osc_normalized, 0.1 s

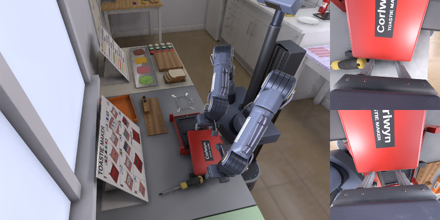R 338 199 908, 5 -32 -95, 99 -7 8, 60. L 357 427 842, 6 -30 -95, -99 7 -8, 60. Base. Camera 661 840 1691, -14 -71 -69, -98 20 -1

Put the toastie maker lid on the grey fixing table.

[0.000, 0.000, 0.000, 0.000, 0.000, 0.000, -0.10, -0.001, -0.005, 0.001, 0.000, 0.000, 0.000, -0.09, 0.000, 0.000, 0.000]
